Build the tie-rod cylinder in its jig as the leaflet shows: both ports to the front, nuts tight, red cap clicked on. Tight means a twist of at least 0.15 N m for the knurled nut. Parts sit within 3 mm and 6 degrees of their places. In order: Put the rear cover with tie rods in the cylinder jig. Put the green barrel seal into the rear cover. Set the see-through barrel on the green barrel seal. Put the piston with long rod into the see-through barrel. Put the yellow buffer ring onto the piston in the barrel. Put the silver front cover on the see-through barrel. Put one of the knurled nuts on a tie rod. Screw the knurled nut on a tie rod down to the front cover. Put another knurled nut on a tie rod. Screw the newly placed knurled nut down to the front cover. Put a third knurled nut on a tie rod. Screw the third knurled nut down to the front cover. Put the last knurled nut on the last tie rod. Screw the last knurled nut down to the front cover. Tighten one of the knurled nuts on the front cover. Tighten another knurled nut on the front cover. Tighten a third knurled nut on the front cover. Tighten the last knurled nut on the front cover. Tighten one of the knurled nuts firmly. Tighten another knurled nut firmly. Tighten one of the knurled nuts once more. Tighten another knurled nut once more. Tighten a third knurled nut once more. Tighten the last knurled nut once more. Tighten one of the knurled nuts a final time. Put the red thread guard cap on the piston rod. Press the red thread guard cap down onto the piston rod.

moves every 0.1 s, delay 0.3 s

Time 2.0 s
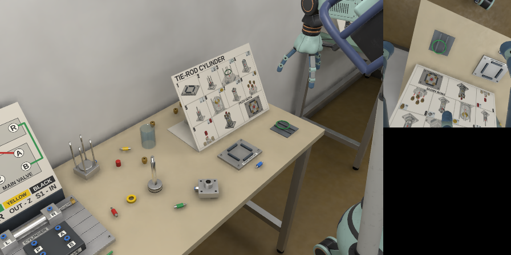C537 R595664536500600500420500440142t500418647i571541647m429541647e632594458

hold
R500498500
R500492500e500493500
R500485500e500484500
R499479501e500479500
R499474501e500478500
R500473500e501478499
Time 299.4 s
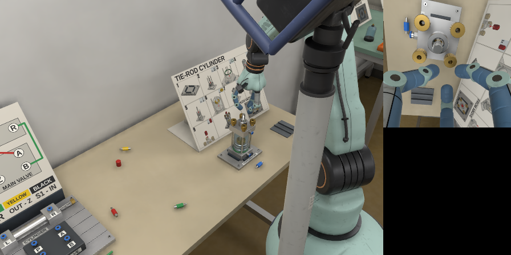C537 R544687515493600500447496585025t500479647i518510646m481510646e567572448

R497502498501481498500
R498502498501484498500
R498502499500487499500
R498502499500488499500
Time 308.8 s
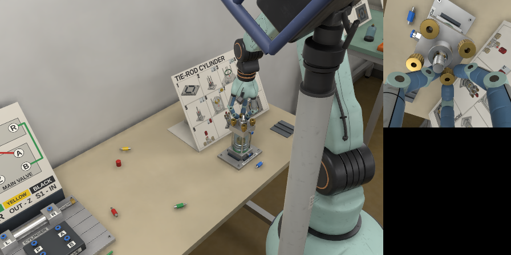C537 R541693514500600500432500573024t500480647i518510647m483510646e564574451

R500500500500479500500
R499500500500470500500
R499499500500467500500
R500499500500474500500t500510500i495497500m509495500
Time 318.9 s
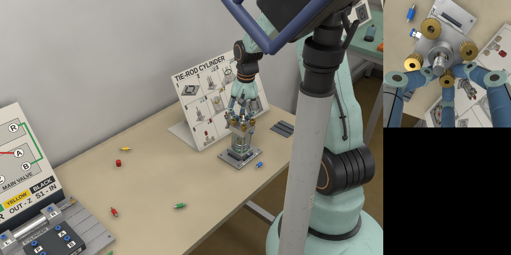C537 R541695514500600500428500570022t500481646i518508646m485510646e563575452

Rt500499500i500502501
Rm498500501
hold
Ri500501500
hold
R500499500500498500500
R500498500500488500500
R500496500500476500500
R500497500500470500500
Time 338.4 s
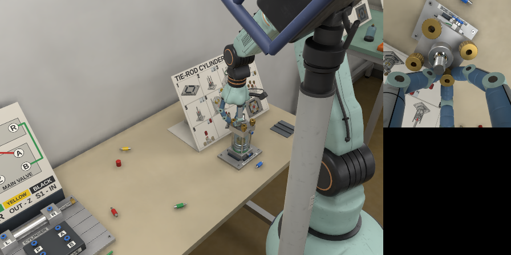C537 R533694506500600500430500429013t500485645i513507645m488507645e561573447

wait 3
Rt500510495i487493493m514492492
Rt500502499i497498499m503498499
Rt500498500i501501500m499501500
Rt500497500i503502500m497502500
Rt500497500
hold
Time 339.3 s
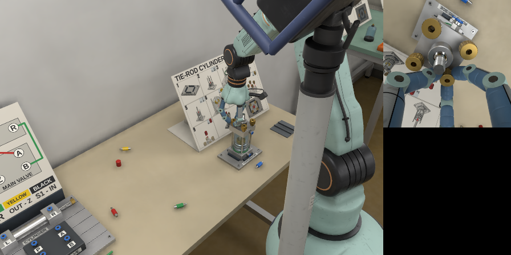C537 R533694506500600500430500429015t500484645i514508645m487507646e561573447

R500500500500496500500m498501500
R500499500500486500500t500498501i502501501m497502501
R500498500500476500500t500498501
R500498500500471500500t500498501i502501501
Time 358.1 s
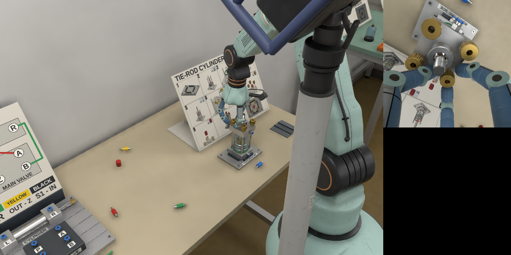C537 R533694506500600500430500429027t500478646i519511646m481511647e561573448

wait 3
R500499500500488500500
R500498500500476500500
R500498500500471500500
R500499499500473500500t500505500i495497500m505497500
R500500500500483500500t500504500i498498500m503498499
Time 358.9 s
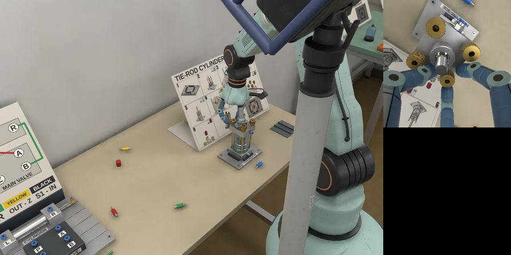C537 R533694506500600500443500418027t500478646i519511646m481511647e561573447

R501500500500494500500t500508497i491493496m511494495
Rt500514493i482488489m519489488
Rt500519490i477486484m524486484
R500500500t500512495i486492492m516491491
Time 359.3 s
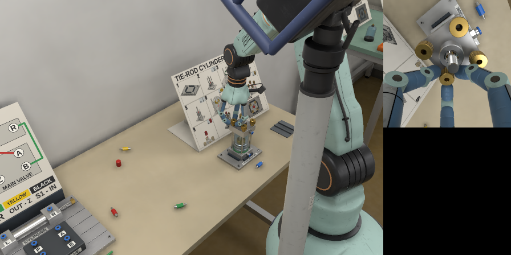C537 R533693505500600500467500406017t500483646i514509646m486508646e561573447

Rt500511495m515491492
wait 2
R500501500
R500502500500501500500
R500503500500506500500
R500503500500512500500t500513493i484491490m517489489
R500503500499514500500t500515492i481490488m519488487
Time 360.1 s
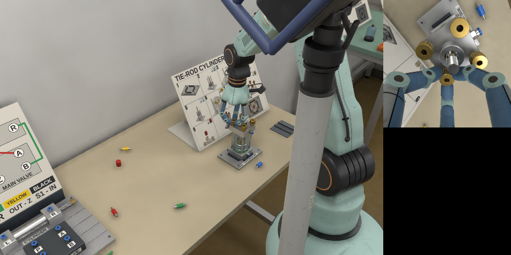C537 R533694505500600500467500406013t500485645i513508645m488507645e561573447

R500502500499514500500t500517491i479489486m521486485
R500502500500514499500m520486486
R500502500500515499500i478490487
R500502500500515500500
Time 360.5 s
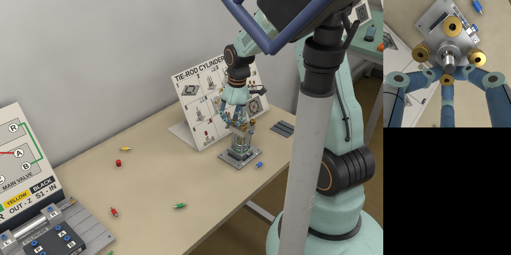C537 R533694506500600500452500412013t500485645i513507645m489508645e561573448

R500503500500514500500
R501502500500509500500
R500502500500504500500
hold
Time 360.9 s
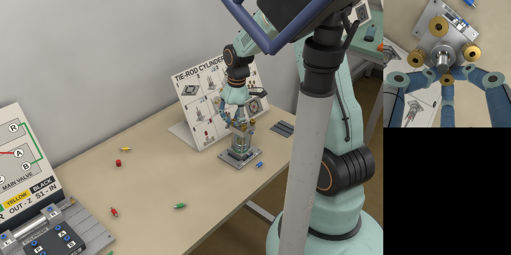C537 R533694506500600500434500425013t500485645i513507645m489508645e561573447

hold
Ri477491486m519485486
hold
hold
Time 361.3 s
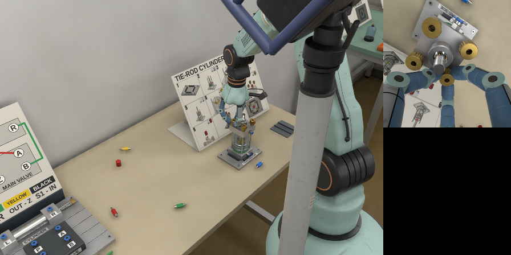C537 R533694506500600500430500428013t500485645i513507645m489508645e561573447

Rt500509496i488495494m510492494
Rt500499500i500499500m501500500
Rt500498500i502501500m498501500
Rt500497500i502501500m498501500
Rm498501500
Ri501501500
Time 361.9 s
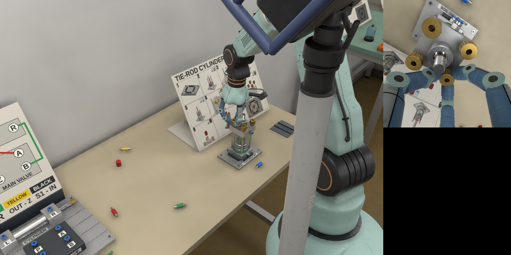C537 R533694506500600500430500428015t500483645i514507645m488508645e561573447

hold
Rm499501500
Rt500499501i501501501m497501501
Rt500498501i502502501m496501501
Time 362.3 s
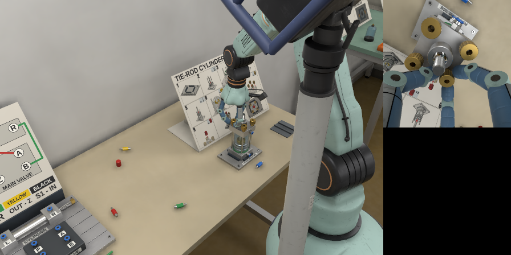C537 R533694506500600500430500429020t500481645i516508645m486509645e560573448

Rt500498501i502502501
hold
Rt500498501i501501501
Rt500499500
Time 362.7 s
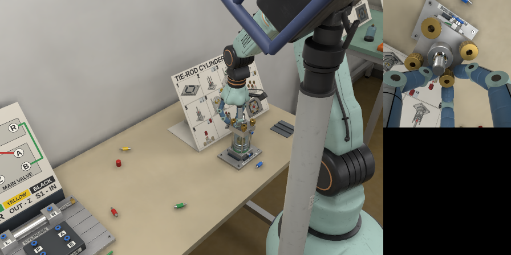C537 R533694506500600500430500429024t500480646i517509646m483510646e560573448

hold
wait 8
R501499500500489500500
R501498500500477500500
R500498500500473500500
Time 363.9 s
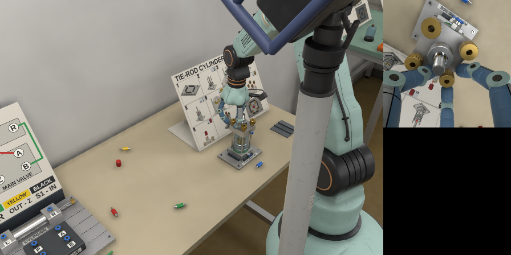C537 R533694506500600500430500429027t500478646i519511647m482510646e560573448

R500498500500474500500t500506500i495497500m504498500
R500499500500483500500t500504500i498497499m502499500
Rt500508497i490492495m510494496
Rt500515492i480488488m520489489
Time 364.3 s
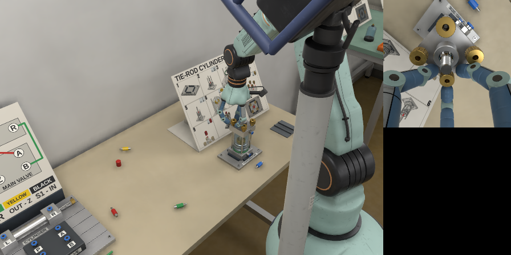C537 R533694505500600500456500410026t500479646i518512647m482510646e561573447

Rt500517491i478487487m521488487
Rt500513494i483490491m516491491
Rm515491491
Ri483490490
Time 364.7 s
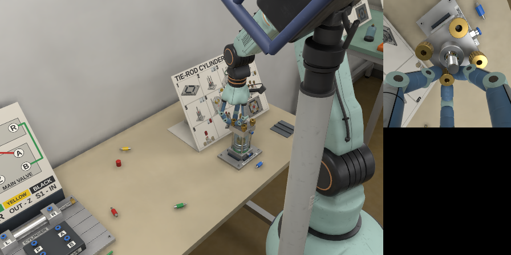C537 R533694505500600500465500406014t500484645i513507646m488508645e561573447

Ri483490489m516490490
R500501500
R500502501t500514493i482489488m516489490
R500502501m517489489
Rt500516491i479487486m519488487
Rt500518490i477486484m522486485
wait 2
R500502500500506500500
R500502500500511500500
R500502501500508500500
hold
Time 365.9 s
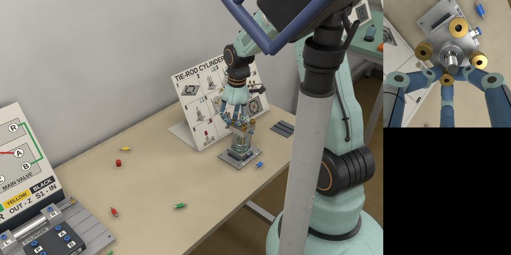C537 R533694505500600500462500408013t500485645i512508645m488507645e561573447

hold
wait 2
R500501500500506500500
R500501500500511500500
R500502500499508500500
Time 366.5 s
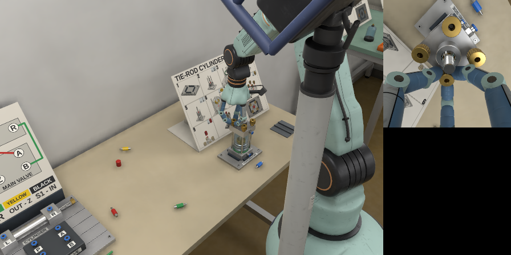C537 R533694505500600500455500411013t500485645i513507645m488507645e561573447

Rm520485485
hold
hold
R500501500500506500500
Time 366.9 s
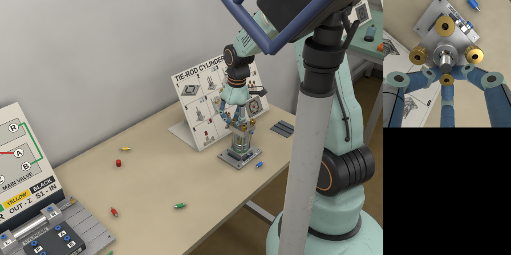C537 R533694505500600500446500416013t500485645i513506645m489507645e561573448

R501501500500511500500
R501501500500508500500i475489483
hold
Rm518483485
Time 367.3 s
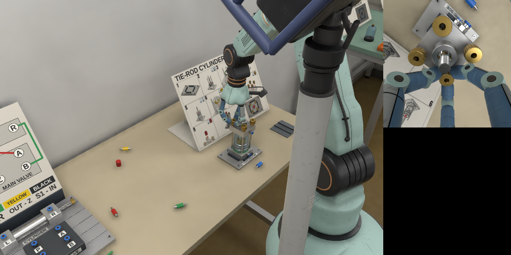C537 R533694505500600500440500420013t500485645i514505645m489508645e561573447

hold
Ri475491484
hold
R500501501500501500500
R500501501500506500500
R500501500500511500500
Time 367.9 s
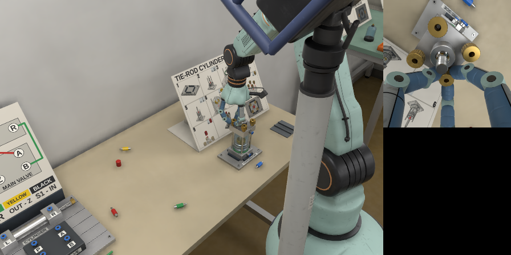C537 R533694505500600500438500422013t500485645i513505645m488508645e561573447

R500501500500508500500i475491484m518482485
hold
R500501501500501500500
hold
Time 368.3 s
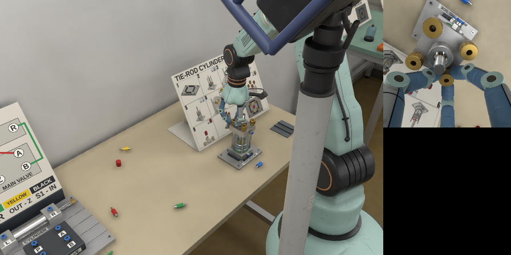C537 R533694505500600500430500428013t500485645i513505645m489508645e561573448

hold
Rt500509496i486496493m510491494
Rt500499500i499500500m501500500
Rt500498500i502501500m498501500
Rt500498500
R500501500
hold
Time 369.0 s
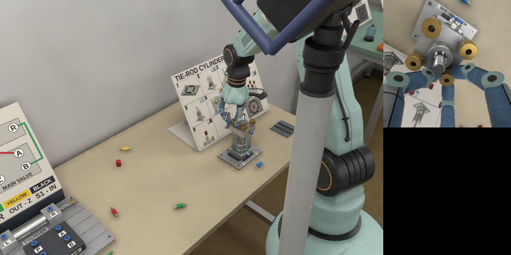C537 R533694506500600500430500429016t500483646i515506646m487509645e561573448

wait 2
R500498500500492500500t500499500i501501500m498501500
R500497500500485500500i502502500
R500498500500482500500t500499500i501501500
R500500500500481500500t500498500i502502500m498501500
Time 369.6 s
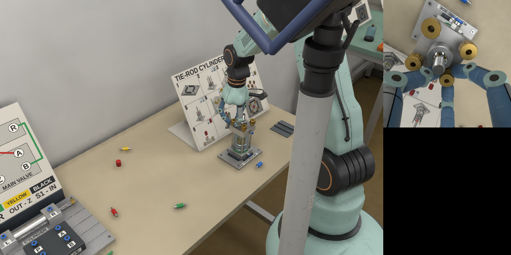C537 R533694506500600500431500428018t500482646i516506645m486509645e561573447

R500501500500481500500t500497501i502503501m497501501
R501500500500483500500
R501500500500490500500t500498501m497501501
Ri502501501
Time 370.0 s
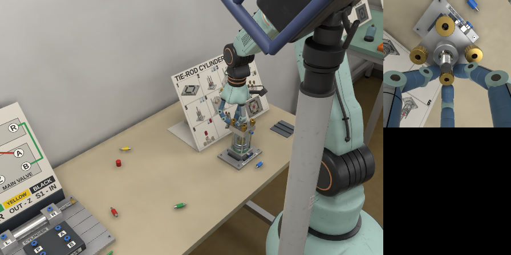C537 R533693506500600500453500412023t500480646i518508645m484510645e561573447

Ri503501501
Rt500506500i498498501m504498501
Rt500512500i492495501m509495501
Rm510494501
